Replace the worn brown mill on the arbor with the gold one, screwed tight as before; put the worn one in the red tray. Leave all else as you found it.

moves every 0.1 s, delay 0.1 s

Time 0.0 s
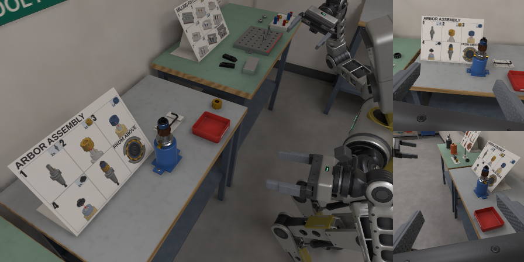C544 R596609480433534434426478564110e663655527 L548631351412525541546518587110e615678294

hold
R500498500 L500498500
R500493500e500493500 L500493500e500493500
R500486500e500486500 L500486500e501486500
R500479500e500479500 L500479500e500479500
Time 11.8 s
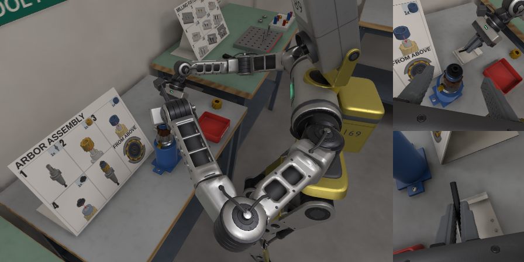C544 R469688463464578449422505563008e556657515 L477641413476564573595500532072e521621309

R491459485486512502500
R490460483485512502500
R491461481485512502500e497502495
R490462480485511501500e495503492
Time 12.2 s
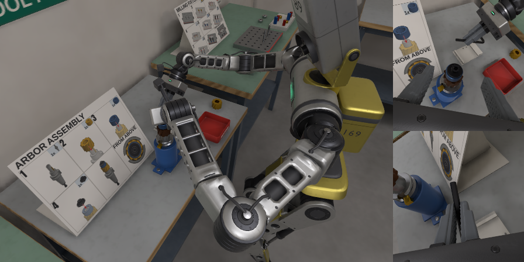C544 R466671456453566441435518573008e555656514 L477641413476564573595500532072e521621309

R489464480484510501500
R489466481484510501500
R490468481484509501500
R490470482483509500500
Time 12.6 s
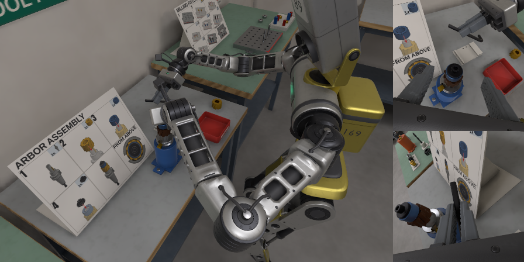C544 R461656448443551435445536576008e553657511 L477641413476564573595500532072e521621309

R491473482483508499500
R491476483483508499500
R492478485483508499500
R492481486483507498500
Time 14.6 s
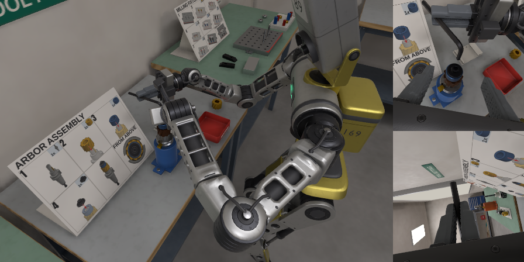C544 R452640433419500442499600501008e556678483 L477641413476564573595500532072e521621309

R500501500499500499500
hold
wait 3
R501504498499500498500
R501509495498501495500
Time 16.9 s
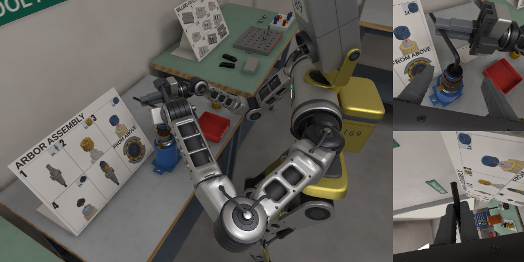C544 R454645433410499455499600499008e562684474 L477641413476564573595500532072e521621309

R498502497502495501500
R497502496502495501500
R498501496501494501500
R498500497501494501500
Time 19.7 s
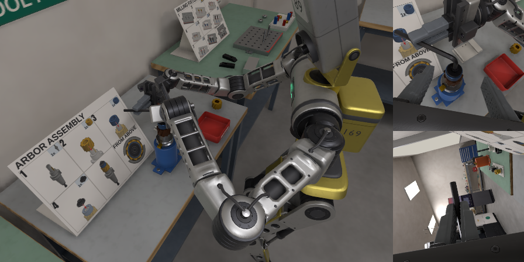C544 R451644420453500412500600500008e544665484 L477641413479567571597506522072e520620311

R502492502507496504500 L501498501491515508500
R503495504511494506500 L500498502491515508500
R504498506514492508500 L500499503492515507500
R506502509515491509500 L500500503493516507500
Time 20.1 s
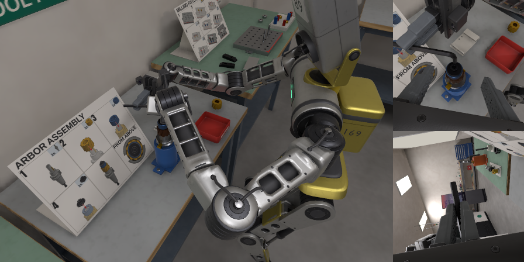C544 R452641421459507409492599512008e541659487 L477640413487574566598519499072e516618316

R507506512515491509500 L500500503493516508478
R508511515515492509500 L500500503493515508500
R509514517515492509500 L499500504492515507500
R510519519515491508500 L499501504493516507500
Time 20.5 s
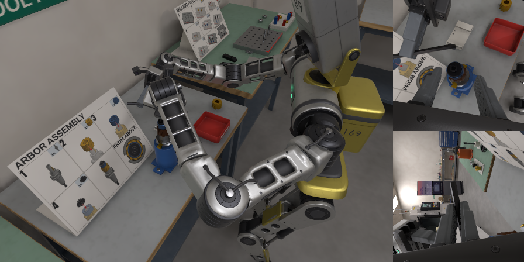C544 R455644427468523408476592531008e540654492 L477640415493580560592528474050e512617321

R510522521515491508500 L499501504493516507500
R511524523515491509500 L499502504493516507500
R512526523515491509500 L499502504493516507500
R512529524515491509500 L499502504493516507500
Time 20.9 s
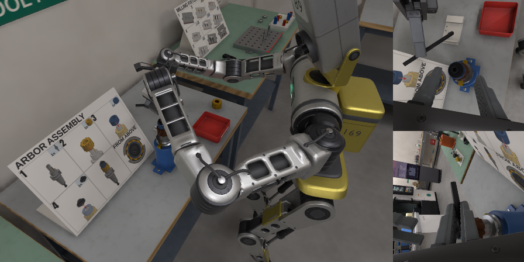C544 R460653436476539411459579546008e541653497 L477640417498585552580532449050e509615328

R511530524516491508500 L498502504494516507500
R511532525516492508500 L498502504494516507500e495494514
R511532525515492509500 L498503504493516507500e496491514
R511534525515491509500 L499503504493516507500e496493514
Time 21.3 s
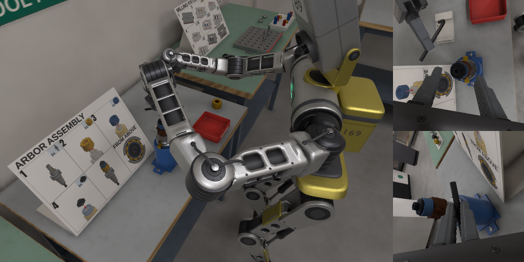C544 R464667446480556419443561556008e545654503 L476641418501590544562534429050e507613334

R510533524515491509500 L498503505494516506500
R509533523515491508500 L498503504494516506500
R509534522515492508500 L498503503493517506500
R508533519515492509500 L498503503493517505500
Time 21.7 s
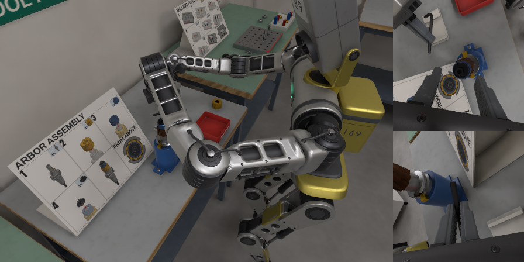C544 R468681457482570431429539558008e549655507 L475643420502594534539531413050e505611340

R506532518515491509500 L498504503493516505500
R505531515515491509500 L498504503493516505500
R504530513515492509500 L498504503493517505500
R503528509514492508500 L499504503492517504500
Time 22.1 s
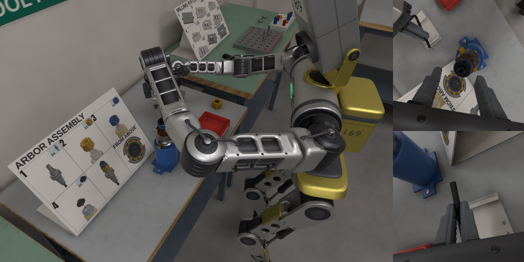C544 R471695464479581445418516554008e553658510 L474644421503597523514523404050e504610347

R501524507512493507500 L498505501492516504500
R500518504508496505500 L498505501492516504500
R500514502504498502500 L499505500492517503500
R500512500 L499505500492516503500
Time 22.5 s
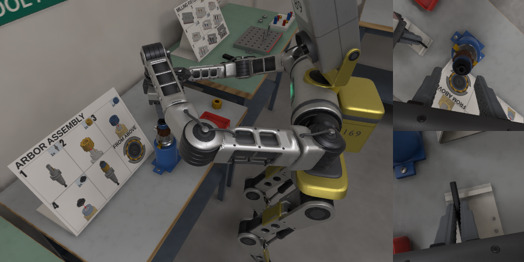C544 R471704466476586456413500548008e554659510 L474646422501599511489511401050e503608353

R500512499500500500522 L499505500493515502500
R500507500 L499504499494512501500
L499503499496508501500
hold
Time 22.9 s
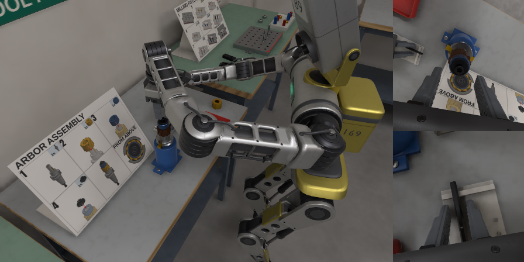C544 R471708466476587456412500548030e554660509 L473648422500600501469501405050e503608357

hold
R500500500
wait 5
L500501500
hold
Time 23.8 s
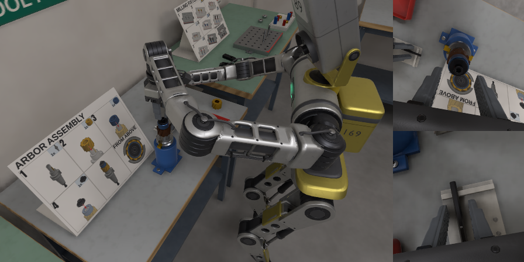C544 R471708466476586456412500548030e554660509 L473648421500600500467500405050e503608357

hold
hold
R501493501e501501500 L500500500500511500500
R503485503 L500500500500521500474
R506472502497502503500 L500501500500519500500
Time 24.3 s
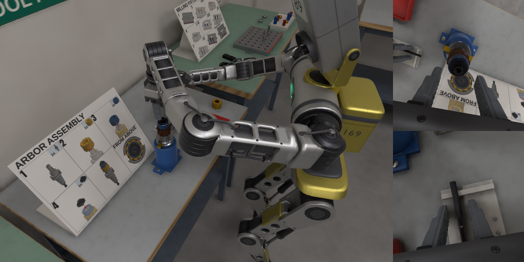C544 R472706467476586456412500548030e555660510 L473649421500600500458500409050e503608357

R511461500492503505540 L500503500500512500500
R519458496490504506540 L501505501500512500500
R525460491490504506528 L501508501500515501500
R529462487491504505500 L500509500500514501500
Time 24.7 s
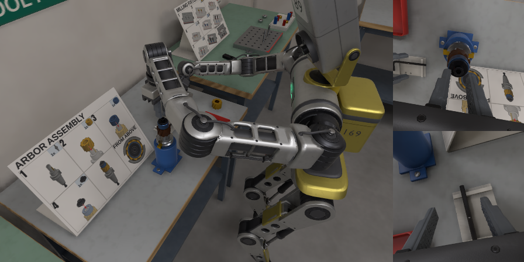C544 R478690466467579449415499553078e564660519 L473650422500600500439501421024e503610357

R530463486492504505500 L500510499500510500500
R531464485493504504500 L500511500
R532465485494504504500 L500512501500501500476
R530466485494505503500 L500508500
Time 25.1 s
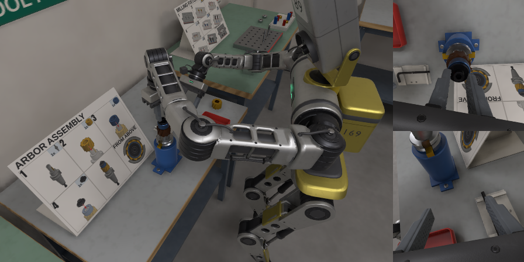C544 R491674460459571443419499558078e574658526 L473655422500600500430500429024e502612356

R527468486495505503500 L501503500500496500500
R519477490496504503500 L501503500500477499500
R511486494497503502500 L501503500500457499500
R505494497498502501500 L501503500500446499500
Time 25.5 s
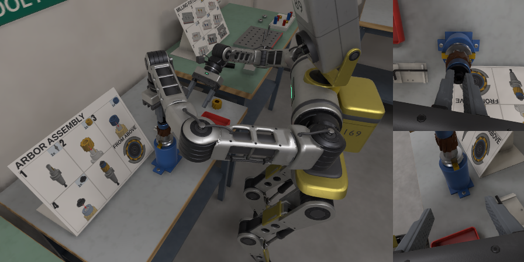C544 R501663456451565441423499564078e579656529 L473655422500600501447500415015e502612356

L501503500500443499500
L500503500500443499500
L500502500500443499500e501495499
L500502500500443499500
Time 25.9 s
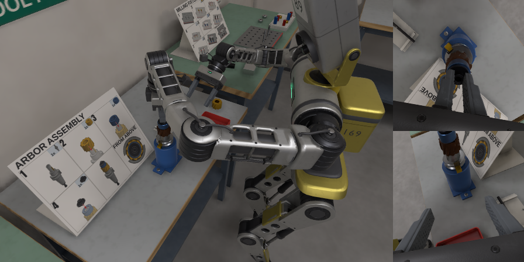C544 R502662455450564441424500565078e580656530 L473655422500600500525500403014e502611356

L500502500500443499500
L500502500500443500500
L500502499499443500500
L500502499500443499500
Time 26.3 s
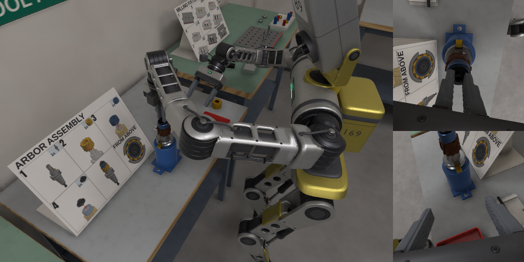C544 R502662455450564441424500565078e580656530 L473655422499600501588501453014e503609356

L501502499500443499500
L501502499500443499500
L501502499499443499500
R500499500 L501502499499443499500
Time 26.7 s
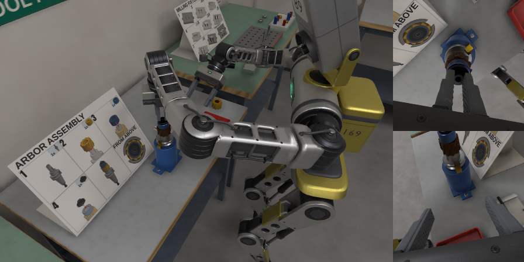C544 R502662455450564441424500565078e580656530 L473655422499600501594500533014e503608356

L501502499500443499500
L502502499500443499500
L502502499500443499500e501494500
L502502500499443499500
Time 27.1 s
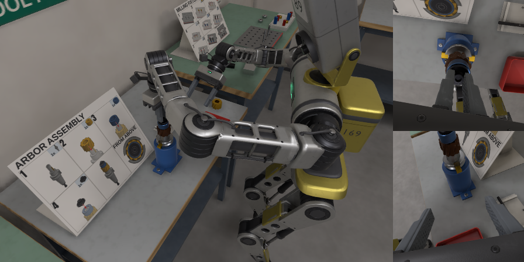C544 R502662455450564441424500565078e580656530 L473655422499600501539500592014e503607356

L502502500499443499500
L502502500500443499500
L502502500500443499500
L502502500500443499500
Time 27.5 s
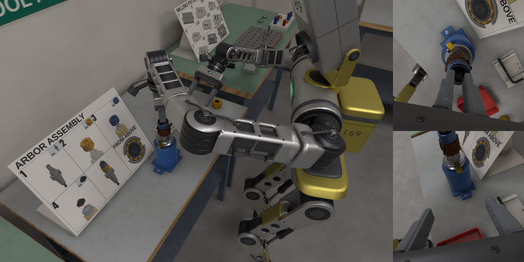C544 R502662455450564441424500565078e580656530 L473655421499600500459500591014e504605356

L502502501500443499500
L502502501500443499500
L502502501501447499500
L502502501501463499500
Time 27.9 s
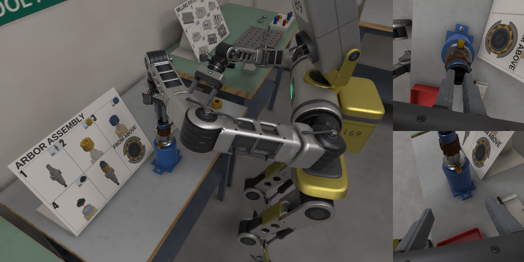C544 R502662455450564441424500565078e580656530 L473655421499600500405499531014e504603356

L501502501500482499514
L501502501500493499510
hold
hold
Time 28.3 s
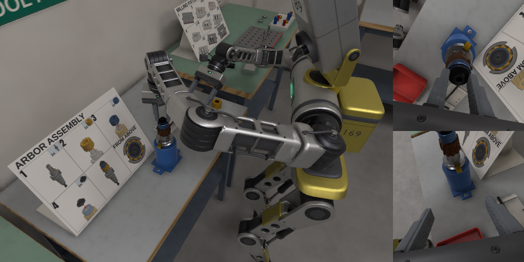C544 R502662455450564441424500565078e580656530 L473656422500600500400500506028e504603356

hold
L500500500500500500506
hold
L500500500
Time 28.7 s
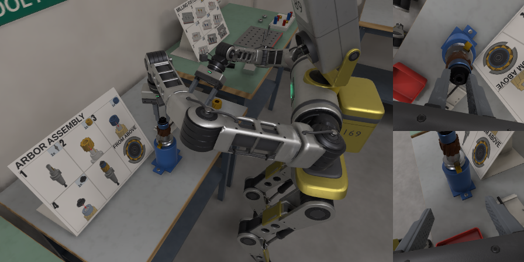C544 R502662455450564441424500565078e580656530 L473656422500600500400500506024e504603356

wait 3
L500500500500523500500
L500500500500547500500
L500500500500556500500
L500500500500556500500
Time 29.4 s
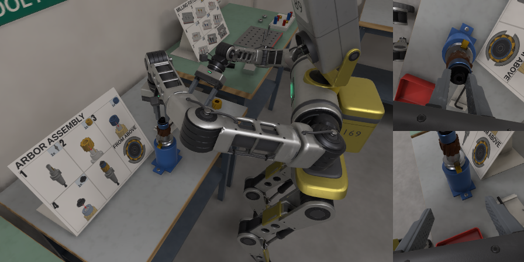C544 R502662455450564441424500565078e580656530 L473656422500600500412500548024e504605356

L500500500500557501500e500501498
L500500500500557501500
L500500500500557500500
L500501500500556500500
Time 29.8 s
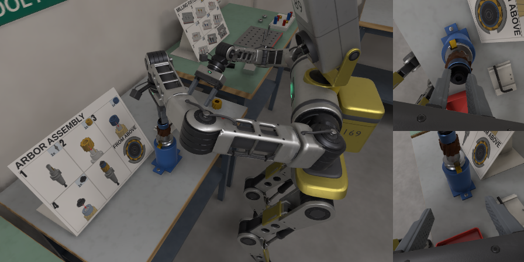C544 R502662455450564441424500565078e580656530 L473656422500600500476500597024e503606356

L500501500500556500500
L500500500500557500500
L500499500500557500500
L500500500500557501500
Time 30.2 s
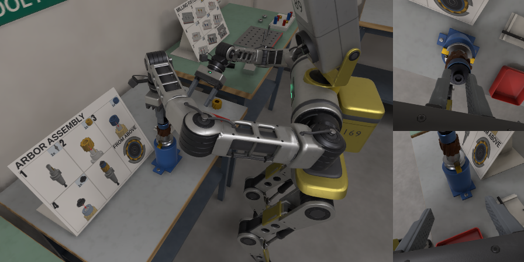C544 R502662455450564441424500565078e580656530 L473656422500600500556500583024e503608356

L500500500500557501500
L500500500500556500500
L500500500500556500500
L500500500500557500500
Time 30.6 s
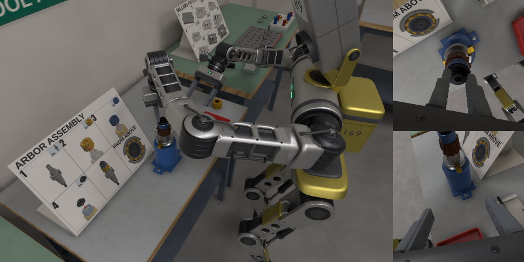C544 R502662455450564441424500565078e580656530 L473656422500600500599500514024e503609356

L500500500500557500500
L500501500500556500500
L500500500500556500500
L500500500500557500500
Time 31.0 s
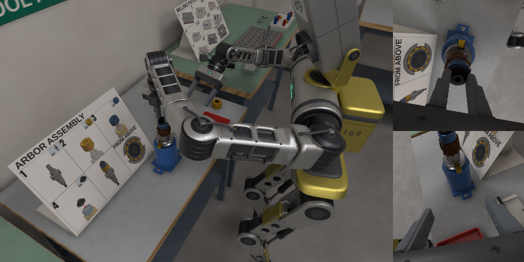C544 R502662455450564441424500565078e580656530 L473656422500600500577500436024e502611356

L500500500500557500500
L500500500500557500500e500498501
L500500500500556501500
L500500500500556501500
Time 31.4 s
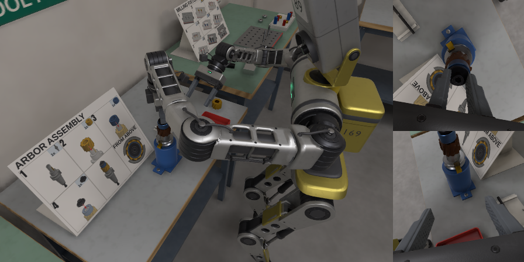C544 R502662455450564441424500565078e580656530 L473656422500600500504500400024e502611356

L500500500500557500500
L500500500500553500500
L500500500500533500500
L500500500500513500500
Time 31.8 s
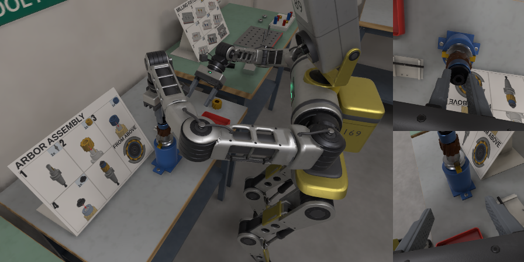C544 R502662455450564441424500565078e580656530 L473656422500600500433500426024e502612356

hold
L500500500500500500476
hold
hold
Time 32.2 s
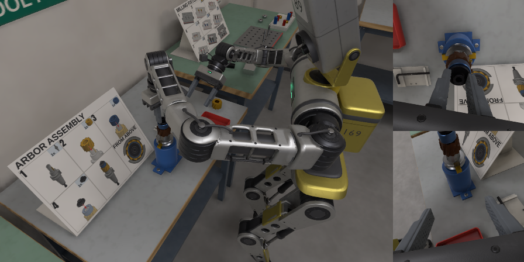C544 R502662455450564441424500565078e580656530 L473656421500600500429500429015e502612356

hold
L500500500500496500500
L500500500500477500500
L500500500500456500500
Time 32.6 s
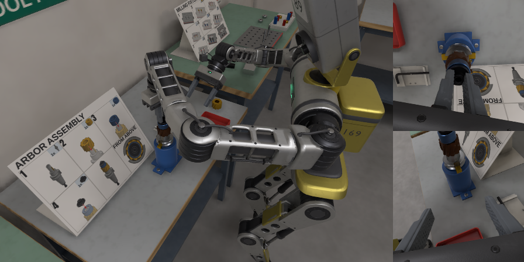C544 R502662455450564441424500565078e580656530 L473656421500600500431500428015e502612356

L500500500500446500500
L500500500500444500500
L500500500500444499500
L500500500500444499500
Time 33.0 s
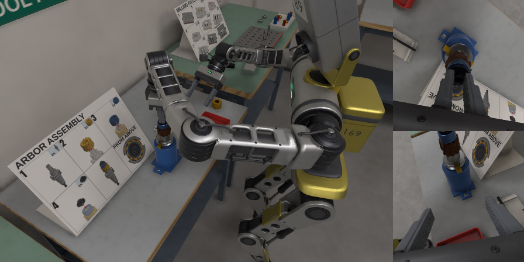C544 R502662455450564441424500565078e580656530 L473656422500600500506500400015e502611356

L500500500500444500500
L500500500500443500500
L500500500500443500500e501494499
L501500500500444500500
